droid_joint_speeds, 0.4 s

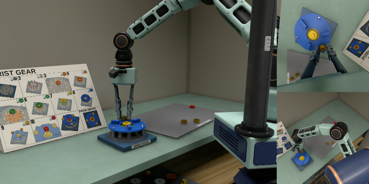R joints -25 43 36 92 -29 54 -92, 372 416 89, -1 1 -100, 29 96 0, 25. Torso joints 381. Base. Camera -691 492 386, 97 -12 -19, -12 -99 0

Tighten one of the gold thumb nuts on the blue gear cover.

[-0.06, -0.02, -0.08, -0.02, 0.06, 0.00, 0.32, 0.86, 0.000, 0.000, 0.000, 0.000]
